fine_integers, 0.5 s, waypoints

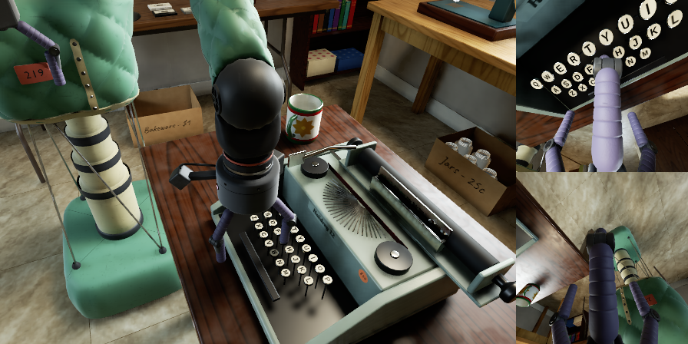R 495 -21 1014, 0 0 -100, 0 -100 0, 102. L 710 236 823, 0 0 -100, 100 -6 0, 102. Camera 1026 102 1251, -68 32 -65, 41 91 2
49471,-2137,101360,31400,-1,-31,10193,71023,23645,82252,22799,21567,-60,10200

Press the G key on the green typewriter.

49484,-2112,101352,31404,10,-15,10200,70991,23537,81722,22795,21570,-70,10200
